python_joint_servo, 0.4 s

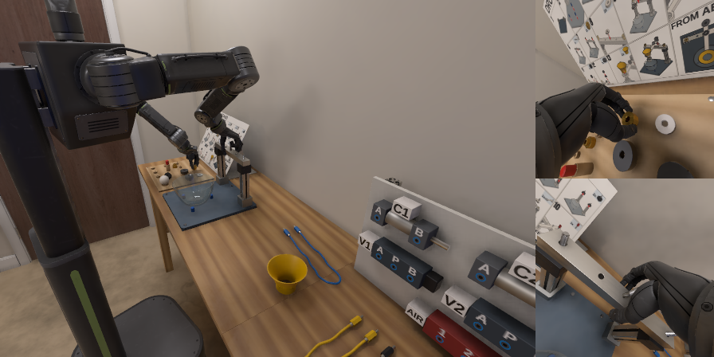R joints 96 11 -124 101 51 -70 117, 517 -18 201, 0 -3 -100, 98 -21 0, 41, tips 13 12 105, 20 66 105, 5 66 105, -8 33 54, -18 33 49. L joints 66 46 -114 88 23 -57 115, 517 293 40, 0 0 -100, -85 -52 0, 18, tips 13 -23 104, 21 -54 106, 5 -53 105, -9 -35 47, -18 -35 43. Torso joints 850. Base. Camera -139 -853 590, 65 62 -44, 69 -72 2
right.servo_j([1.680, 0.198, -2.169, 1.755, 0.892, -1.225, 2.047])
right.gripper.move(0.041)
right.move_thumb(0.013, 0.012, 0.105)
right.move_index(0.020, 0.066, 0.105)
right.move_middle(0.005, 0.066, 0.105)
right.move_ring(-0.008, 0.033, 0.054)
right.move_little(-0.018, 0.033, 0.049)
left.servo_j([1.148, 0.796, -1.994, 1.544, 0.403, -0.989, 2.002])
left.gripper.move(0.018)
left.move_thumb(0.013, -0.023, 0.104)
left.move_index(0.021, -0.054, 0.106)
left.move_middle(0.005, -0.053, 0.105)
left.move_ring(-0.009, -0.035, 0.047)
left.move_little(-0.018, -0.035, 0.043)
torso.move(0.850)
base.move(0.000, 0.000, 0.000)

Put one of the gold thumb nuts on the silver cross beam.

right.servo_j([1.793, 0.316, -2.146, 1.913, 0.945, -1.276, 2.052])
right.move_thumb(0.013, 0.013, 0.105)
left.servo_j([1.193, 0.802, -2.017, 1.709, 0.387, -1.101, 2.027])
left.gripper.move(0.004)
left.move_thumb(0.014, -0.034, 0.101)
left.move_index(0.020, -0.048, 0.104)
left.move_middle(0.005, -0.047, 0.103)
left.move_ring(-0.009, -0.036, 0.047)
